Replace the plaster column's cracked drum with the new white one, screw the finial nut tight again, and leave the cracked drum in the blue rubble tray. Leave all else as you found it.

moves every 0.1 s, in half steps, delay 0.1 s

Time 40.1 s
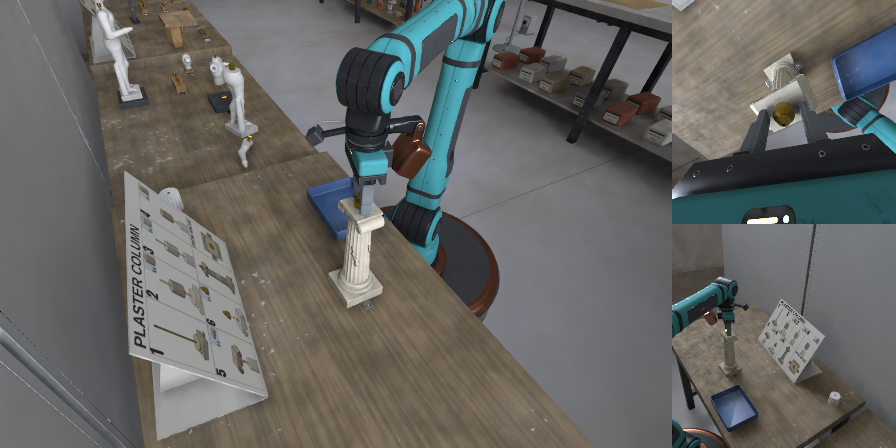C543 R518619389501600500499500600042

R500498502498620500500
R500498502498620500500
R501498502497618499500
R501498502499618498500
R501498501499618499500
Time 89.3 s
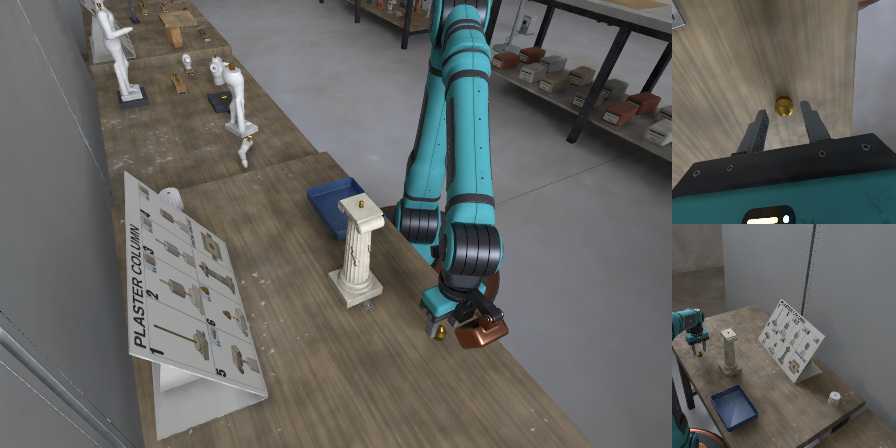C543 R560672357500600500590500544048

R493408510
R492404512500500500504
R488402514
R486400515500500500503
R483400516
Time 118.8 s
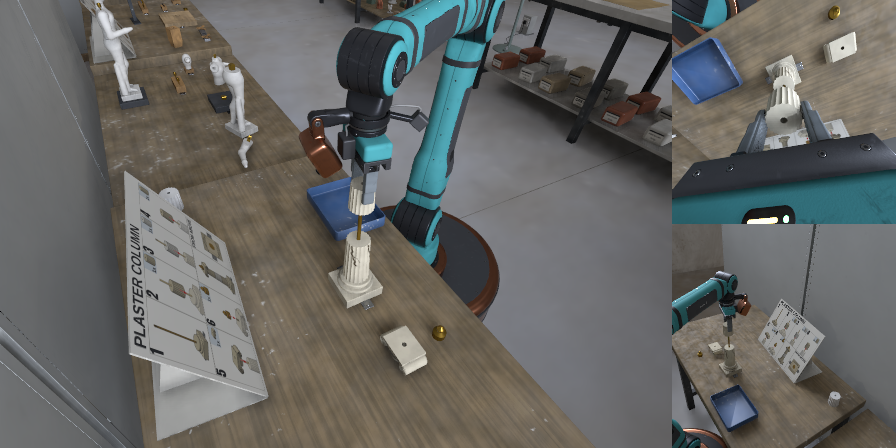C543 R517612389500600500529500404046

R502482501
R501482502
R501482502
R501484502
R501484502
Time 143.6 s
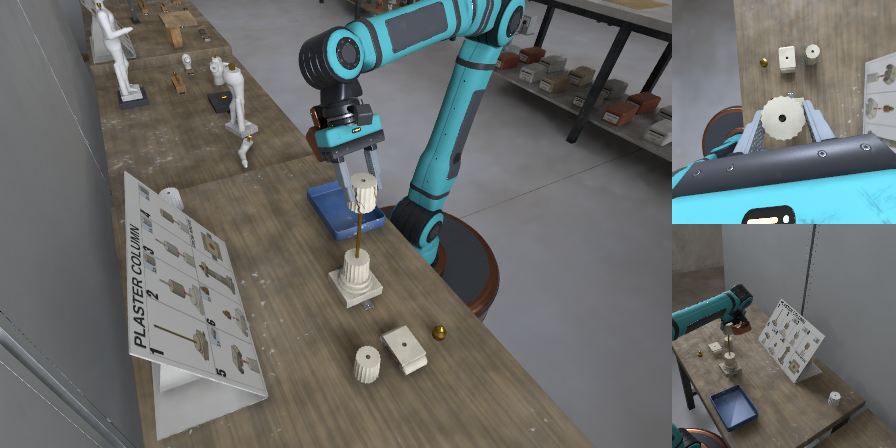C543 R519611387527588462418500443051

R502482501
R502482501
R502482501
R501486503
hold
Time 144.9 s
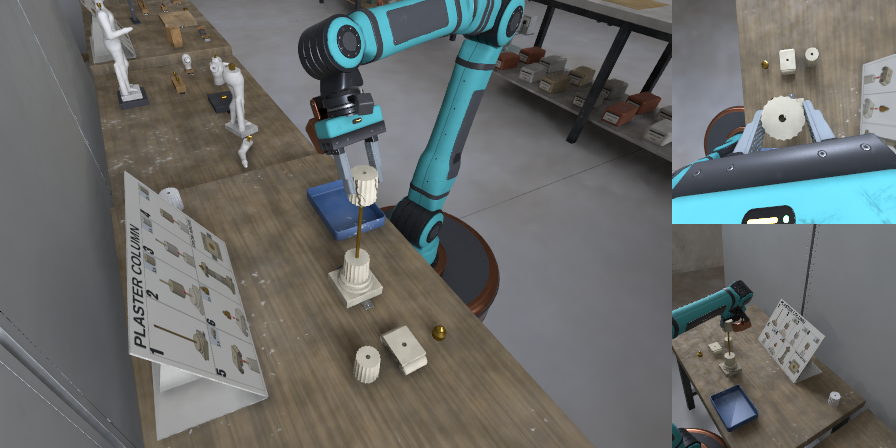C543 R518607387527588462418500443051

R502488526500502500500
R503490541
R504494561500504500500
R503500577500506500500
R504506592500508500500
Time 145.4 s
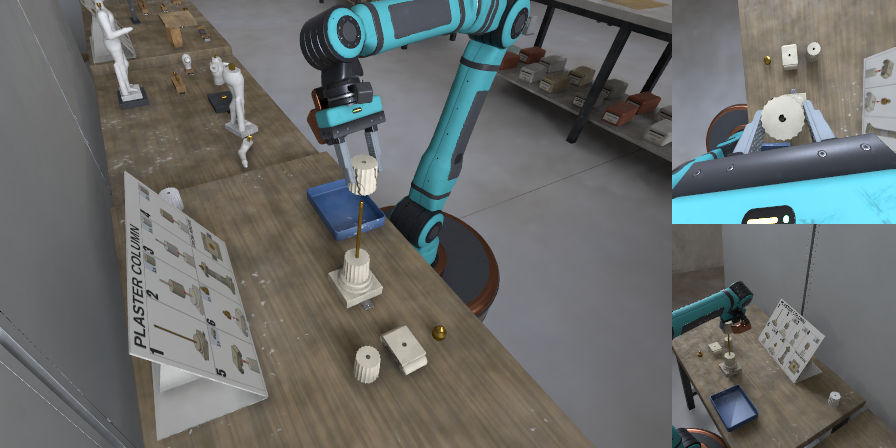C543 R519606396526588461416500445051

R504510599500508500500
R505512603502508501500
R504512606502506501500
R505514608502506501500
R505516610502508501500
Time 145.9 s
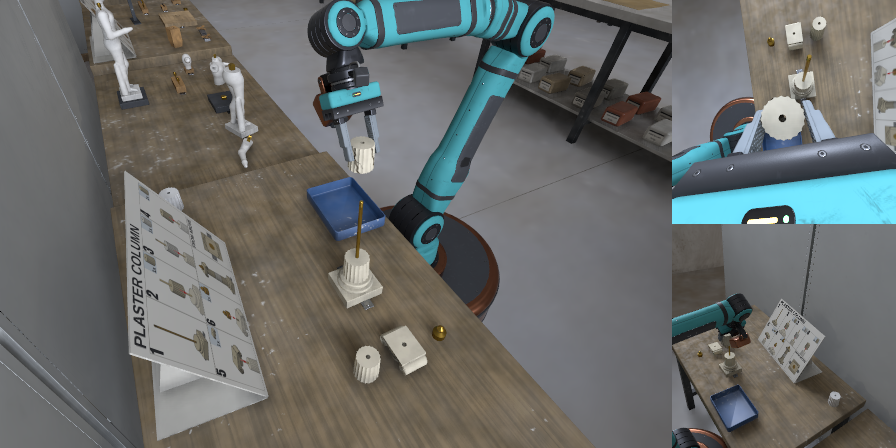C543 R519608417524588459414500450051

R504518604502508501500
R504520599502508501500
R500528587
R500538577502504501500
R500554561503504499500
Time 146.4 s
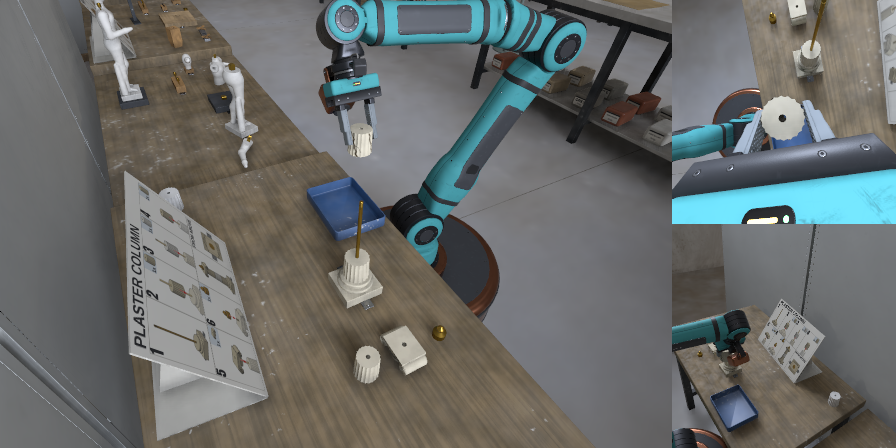C543 R520614437522588458411500454051

R498570546
R498584530
R497594519
R496600513
R496600512
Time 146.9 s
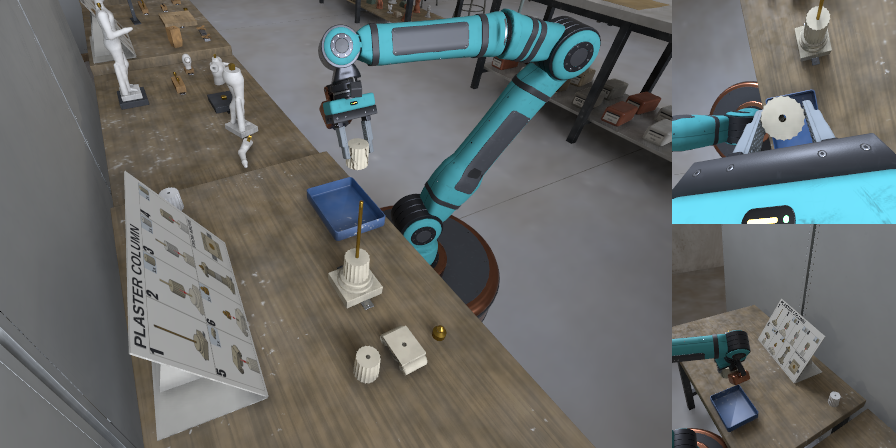C543 R520631444522588458411501455051

R495596511
R496588507
R497582505
R498574504
R498566504
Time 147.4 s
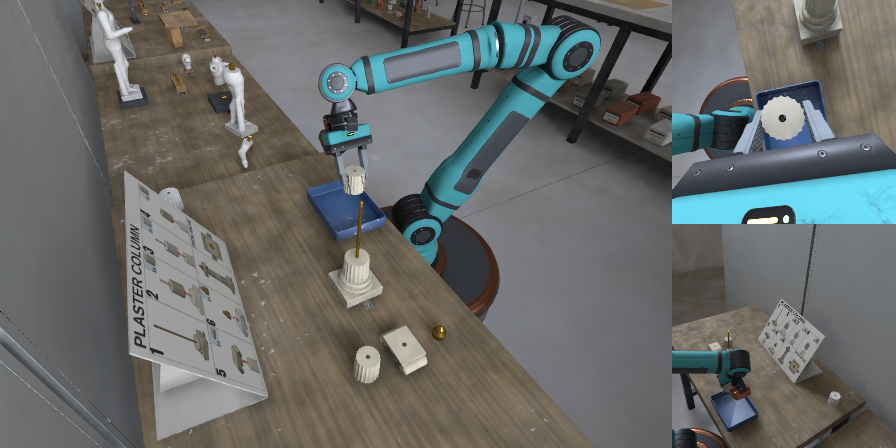C543 R519650445522588458411501455051

R500558504
R501556503
R504552502
R504546502
R502538501
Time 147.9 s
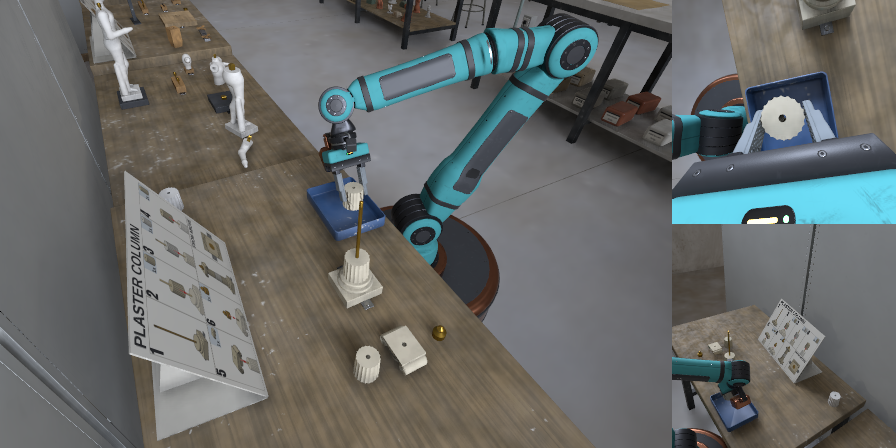C543 R519662445521588458411501455051

R502526501
R499518502
hold
hold
hold
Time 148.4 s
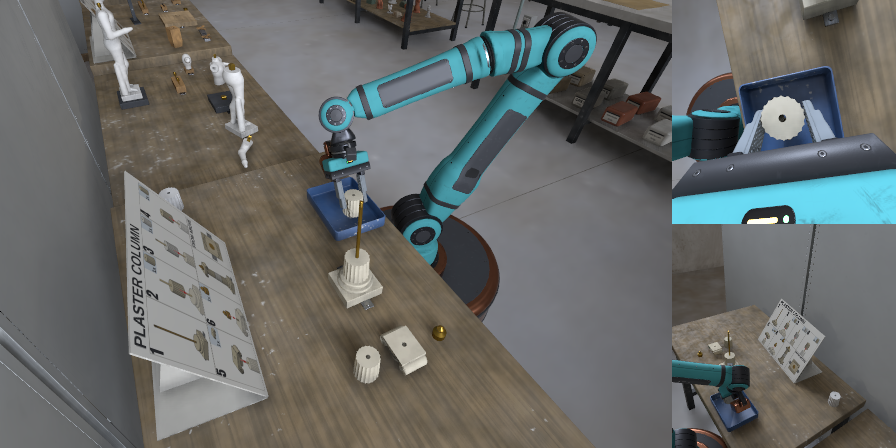C543 R519667445521588458411501455051

hold
R500500500
R500504500
R500508500
R499510502
R499510502
R499510502
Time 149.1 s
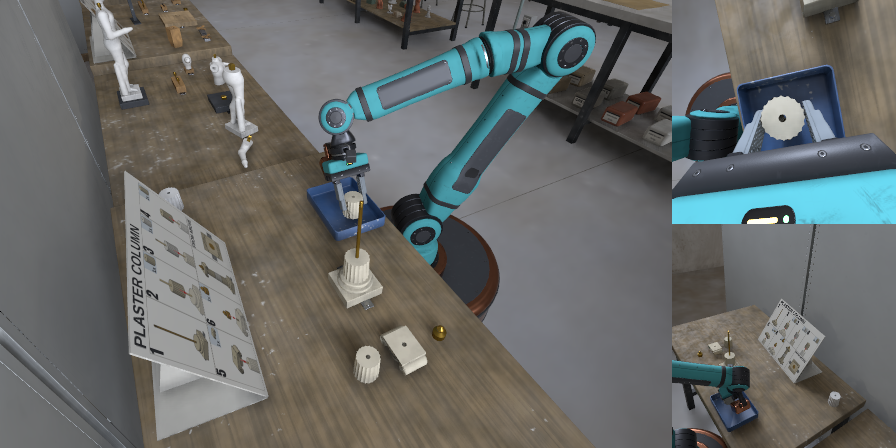C543 R519668445521588458411501455051

R499510502
R499510502
R497508501
R498506499
R500504500
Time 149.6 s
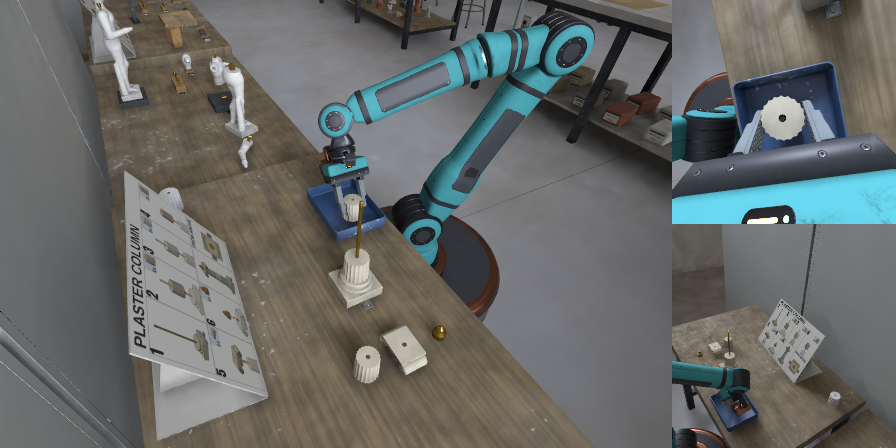C543 R518671445521588458411501455051

R502504501
R502504501
R502504501
R500504500
R500504500
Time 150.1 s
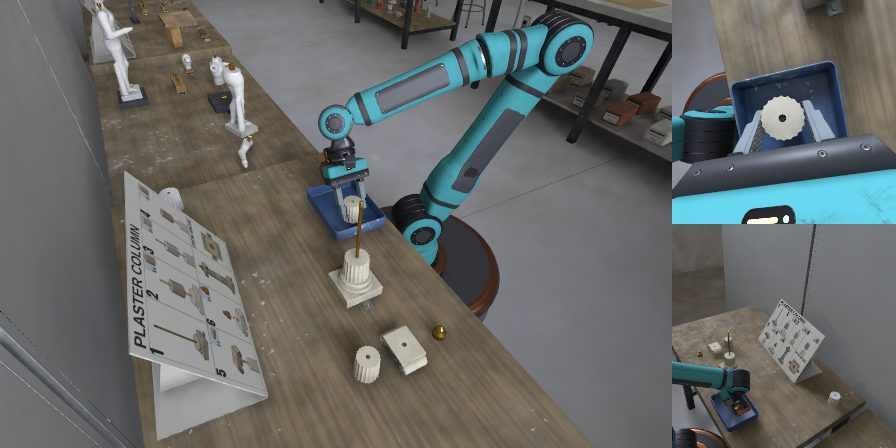C543 R519672445521588458411501455051

R499504502
R501504503
R501504503
R502504501
R500504500
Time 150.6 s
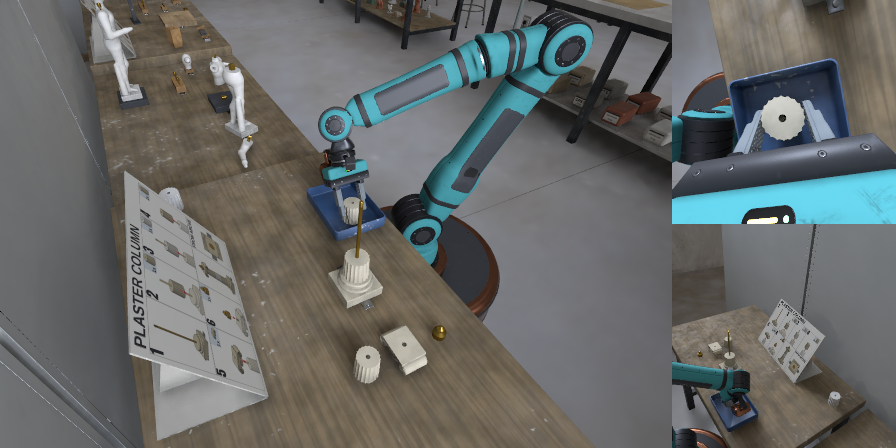C543 R519673445521588458411500455051

R500504500
R500498500
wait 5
R501498503500500500521
hold
hold
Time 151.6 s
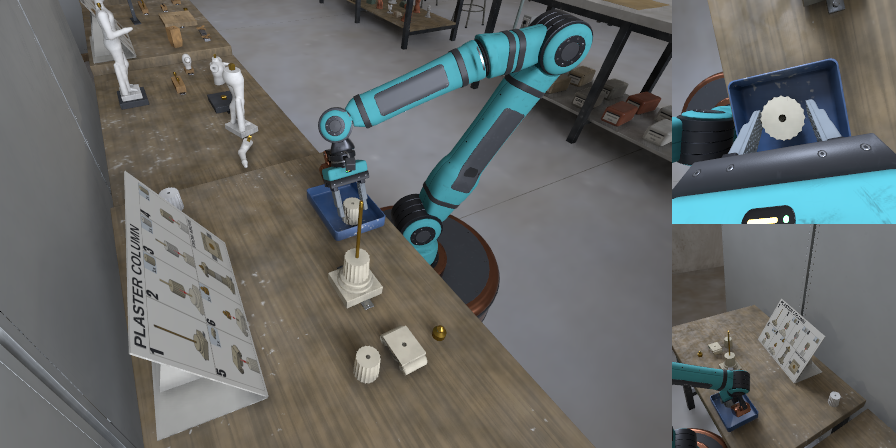C543 R519673445521588458411501455072

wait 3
R500496500
R500490500
R500480500
R501470503
R501460503
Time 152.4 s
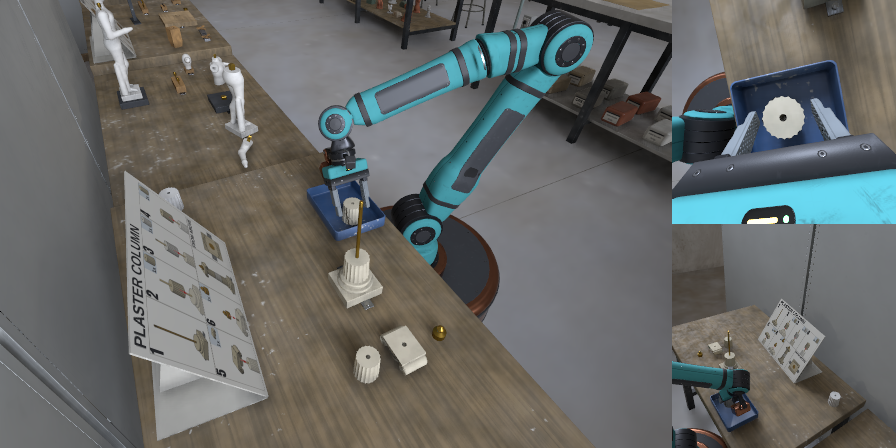C543 R519671445521588459411501455072

R501452503
R499444502
R496440500
R490444502498500499500
R479450503
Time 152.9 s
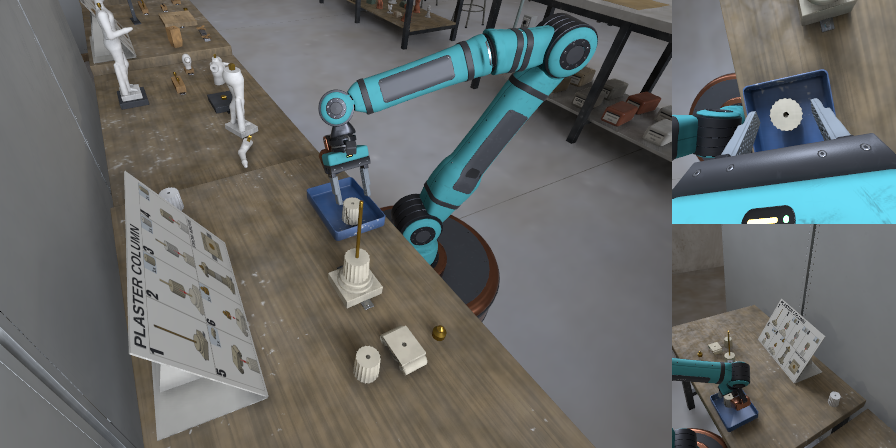C543 R518660445521588458411500455072

R462462505
R444470505
R424482509500502500500
R408490510
R398496512
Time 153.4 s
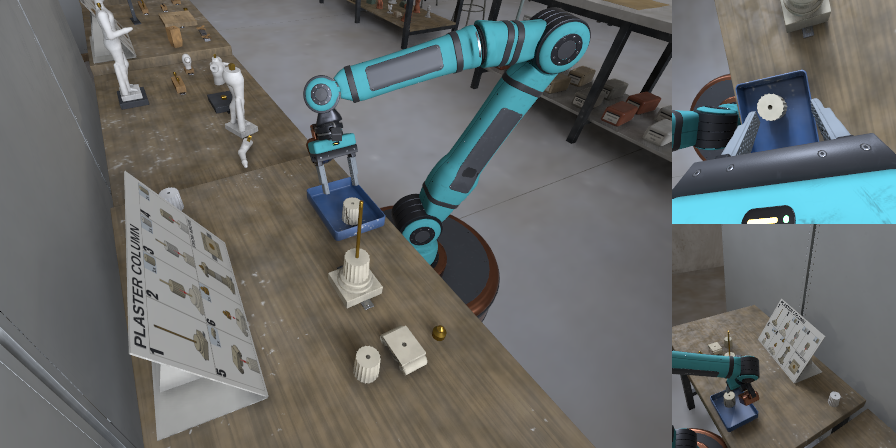C543 R506654446521588458410500456072

R395498511
R395498511
R396498512499502502503
R397496510
R397494510
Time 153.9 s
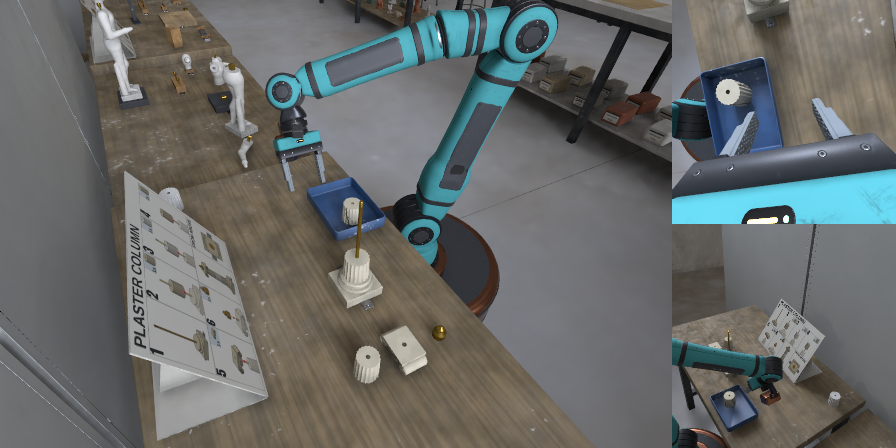C543 R484654448521588458410500456075

R395494509500502500500
R395496510
R397498511500502500500
R398496509
R398496509499502502500
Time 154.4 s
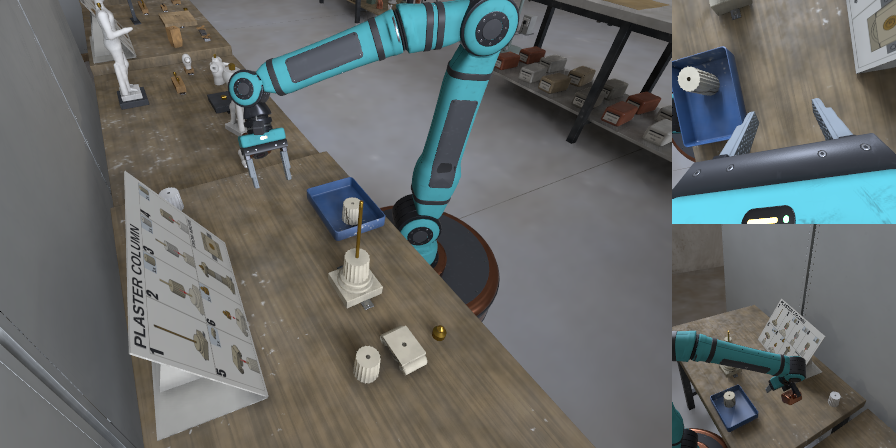C543 R462653450521588457410501457075

R396496509
R396498511499504502500
R396500511
R396498509
R398498506500502500503
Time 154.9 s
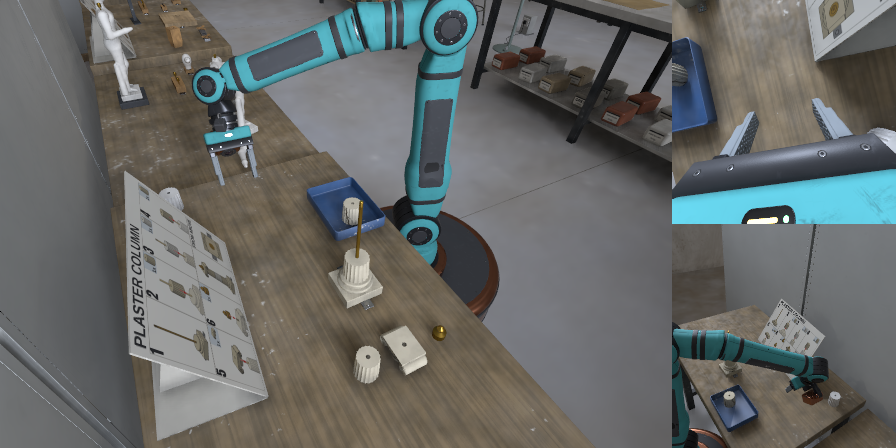C543 R440653452520588457409500459075

R396496506
R396496508
R395496510
R395496510499502502500
R394496507
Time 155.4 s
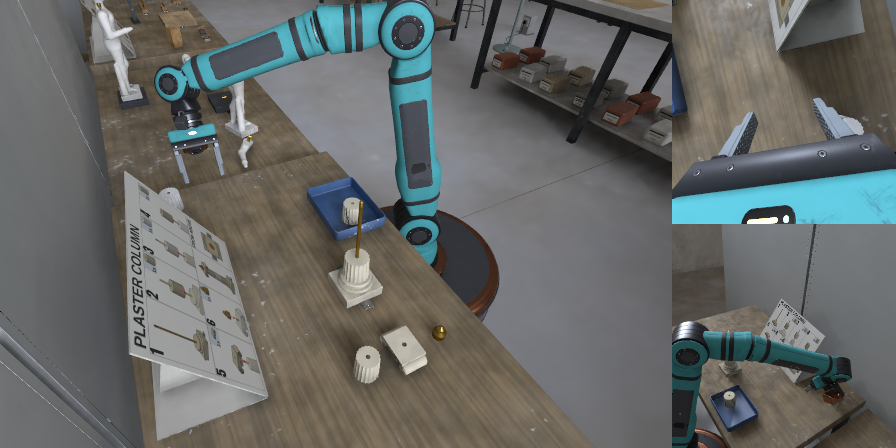C543 R417653454520588457409500459078

R394496507
R402498505500502500500
R415502504
R433510503
R453518503499502502500
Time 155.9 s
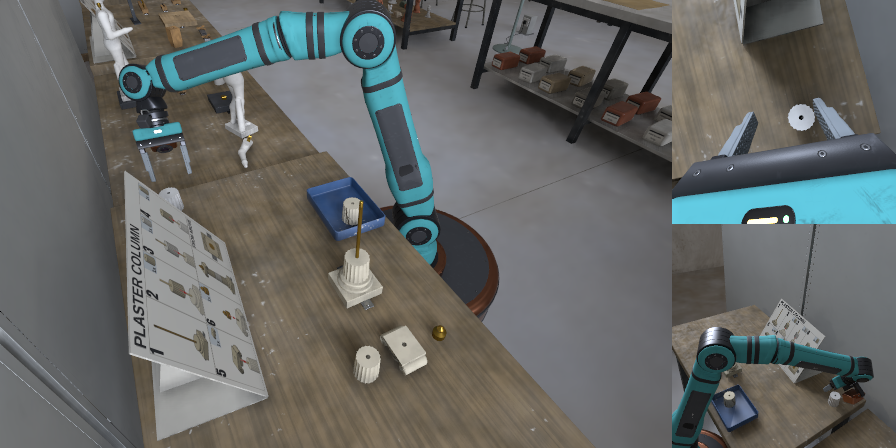C543 R397653455519588457408501460078

R472528503
R488534502
R499534502
R504530502
R504518502
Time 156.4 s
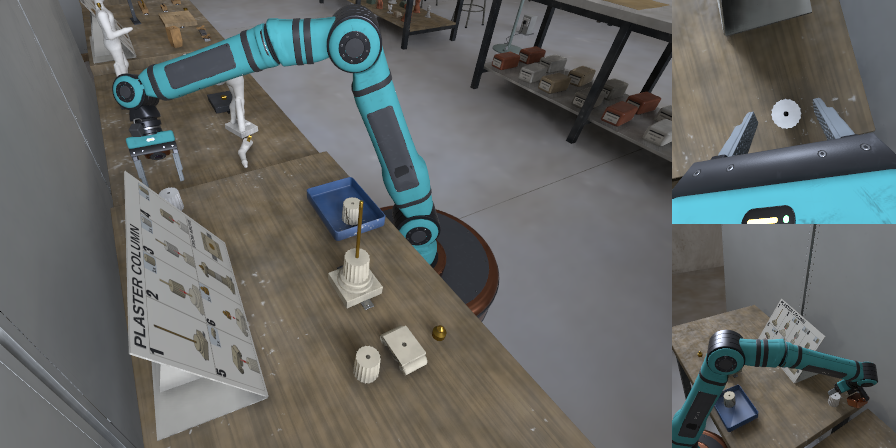C543 R394660456519588456408500461078

R504512500
R503506499
hold
hold
hold
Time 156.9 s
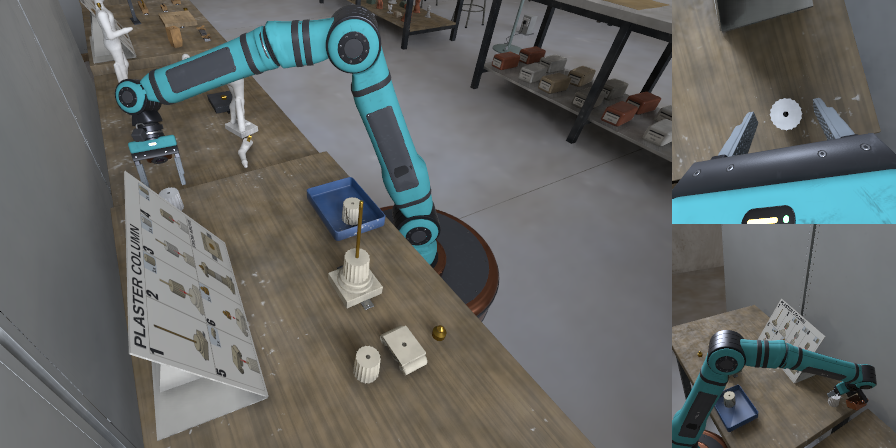C543 R394662456518588456408500461078

hold
hold
hold
R504494500
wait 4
R503500499500500500496
R500506500
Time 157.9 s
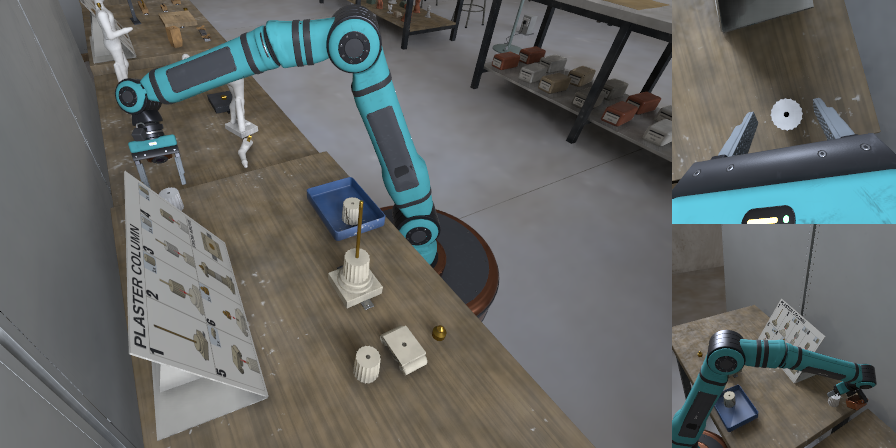C543 R394662456518588456408500461074

R500510500500500500496
R500512500
R503512499
R504510500502500501500
R504510500
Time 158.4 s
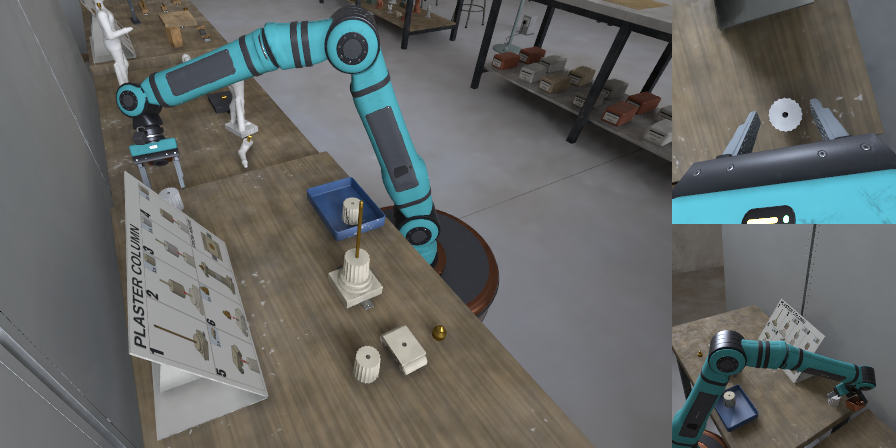C543 R394665456519588456408500461070

R503510499
R503512499500500500497
R503512499
R504512502
R504510502
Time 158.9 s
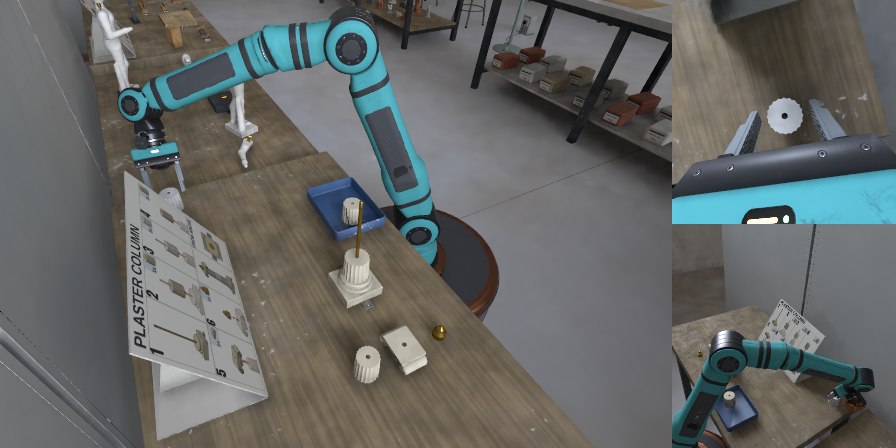C543 R394668455519588457408500461067

R504510502
R503512499
R503512499
R503512499
R502512501
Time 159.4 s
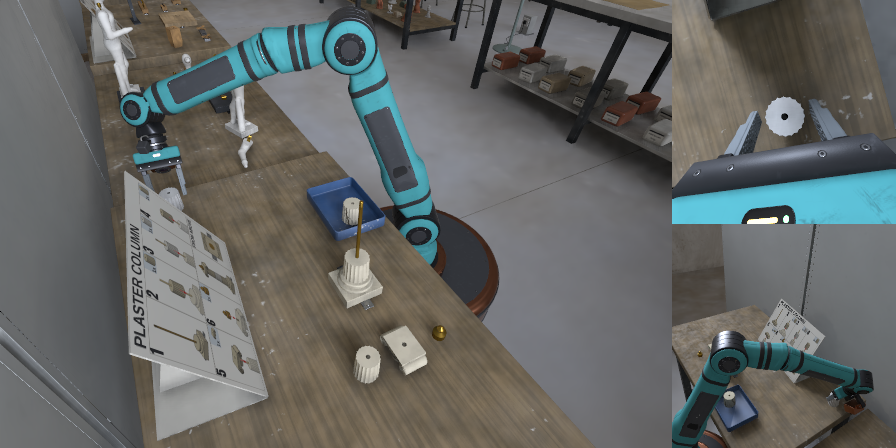C543 R394671455519588457408500461067

R502512501
R500512500
R501512498502500501500
R503510499
hold
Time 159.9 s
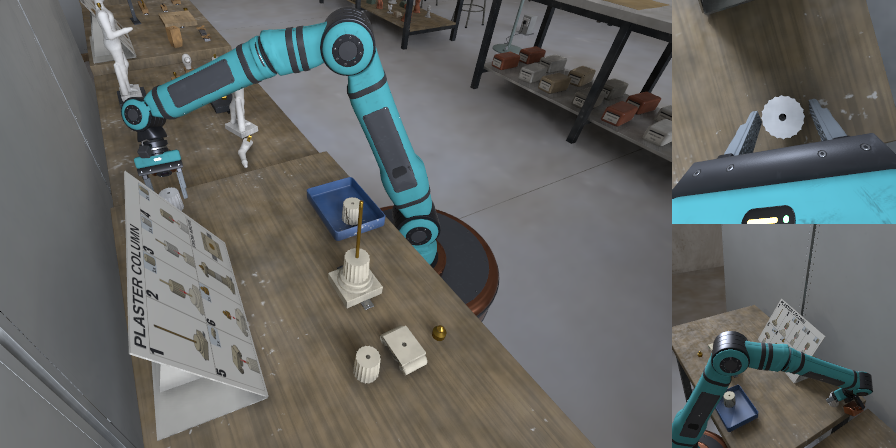C543 R394674455519588457408500461067

hold
hold
R502498501500500500496
hold
R502496501500500500496
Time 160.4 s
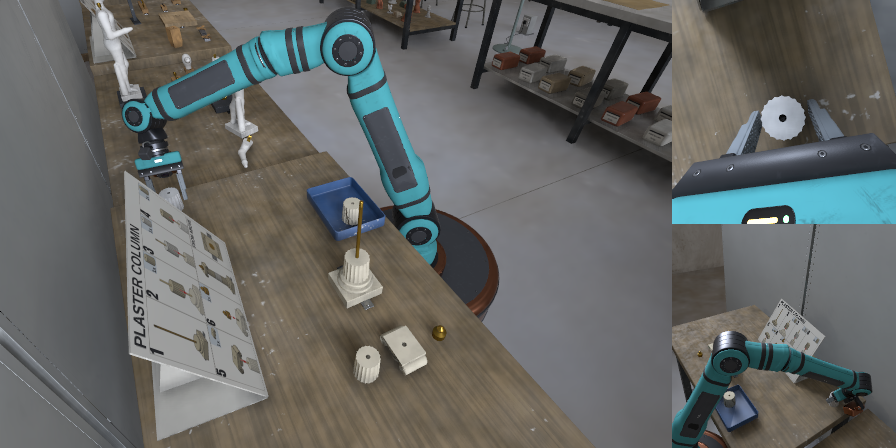C543 R394675455519588457408500461063

hold
R503496499500500500496
hold
R503498499500500500496
hold
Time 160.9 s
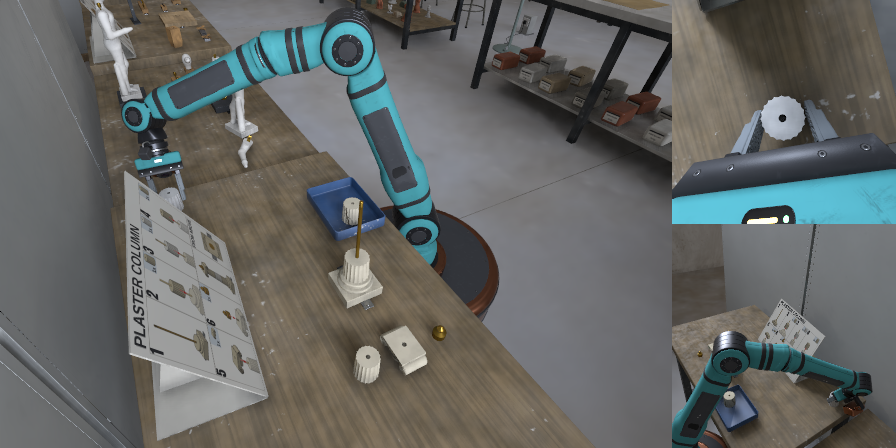C543 R394674455519588457408501461052

R502496501499500502496
hold
hold
R502498501500500500500
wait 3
R503494499
R503490499
R503482499
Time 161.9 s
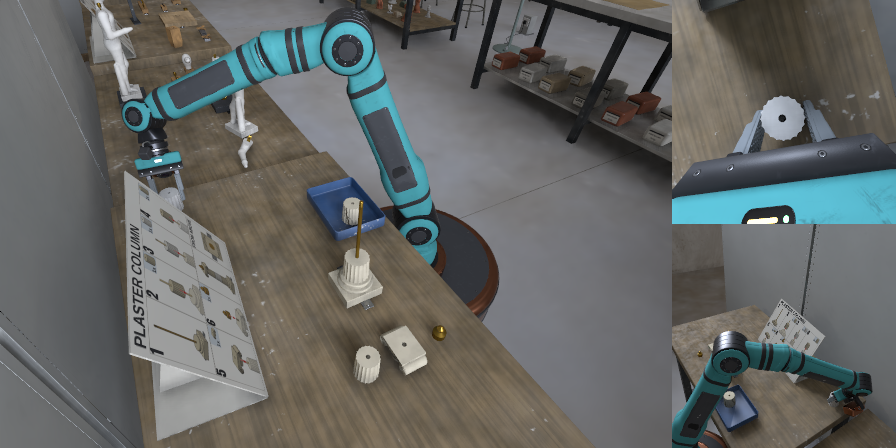C543 R394674455519588457408500461052

R502474501
R504466502
R504458502
R510450502
R519442502500498500500
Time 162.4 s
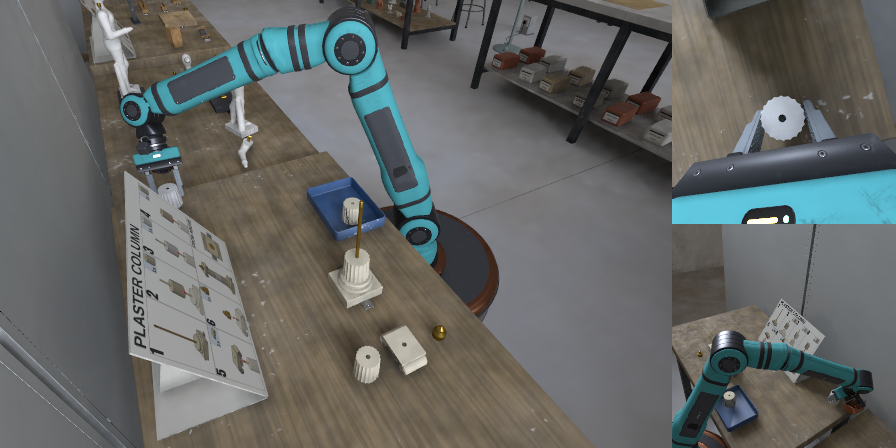C543 R394669455518588457408500461052

R535434500
R550428500500496500500
R563422496500496500500
R570418495500496500500
R570418496500496500500
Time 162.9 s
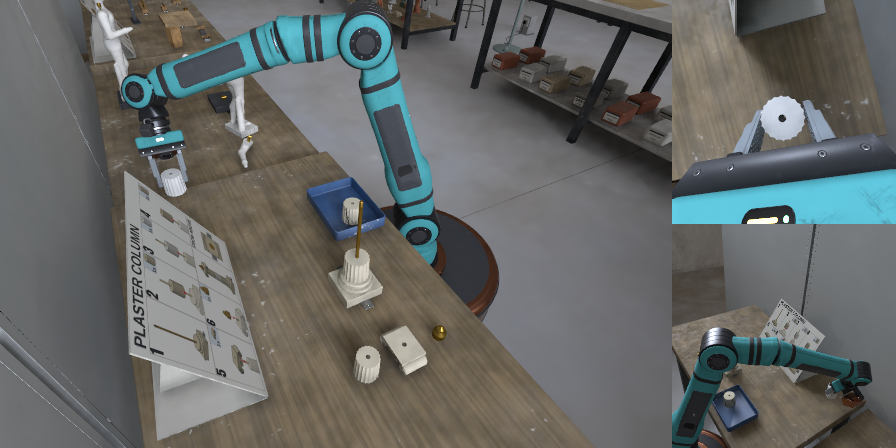C543 R402655455519589458409500459052

R568418500500494500500
R568420500
R570420497498494499500
R571420496
R571420495500494500500
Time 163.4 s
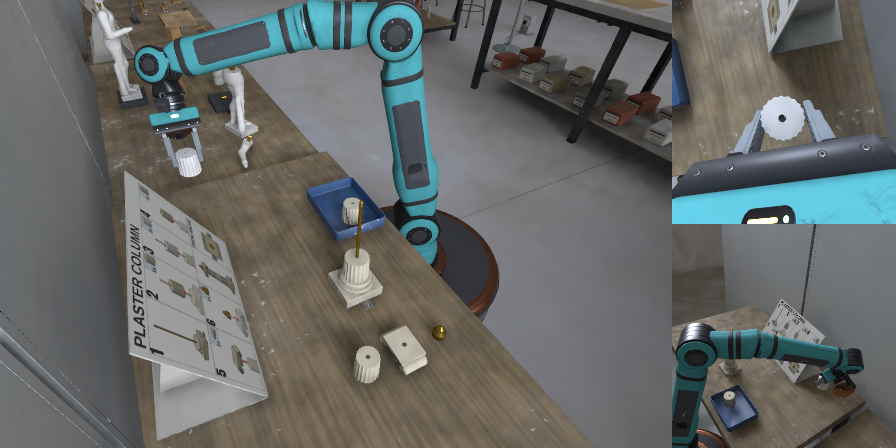C543 R416639455520588458410500456052

R572422493
R573426487500494500500
R576434478
R579444469500494500500
R581456457
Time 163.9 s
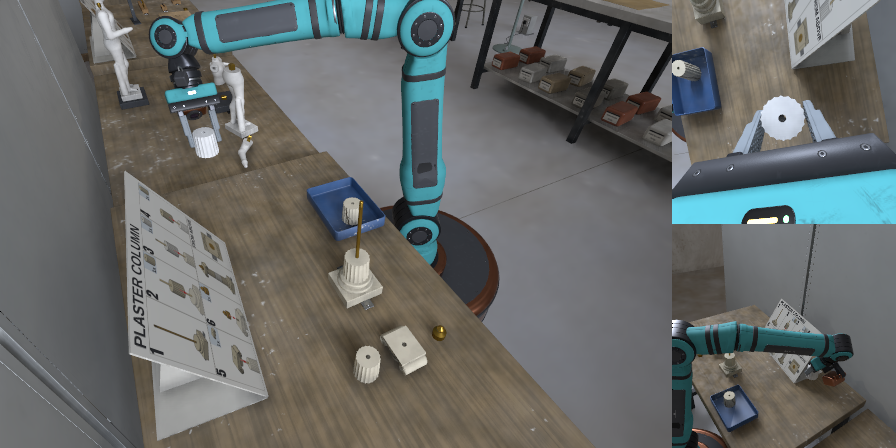C543 R431624452522588459412500453052

R583464451500496500500
R585472444498496499500
R585474441498496499500
R586474440500496500500
R586474441500496500500
